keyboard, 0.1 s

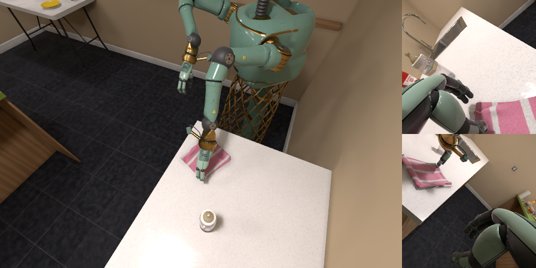R -66 581 661, 0 100 0, -51 0 -86, 36, tips 13 15 104, 18 64 105, 3 64 105. L 1 678 298, 0 100 -1, 17 1 99, 43, tips 12 -12 104, 18 -67 105, 3 -67 105. Camera 714, 0 82 57, 100 0 0

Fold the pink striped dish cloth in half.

L> a1 q4
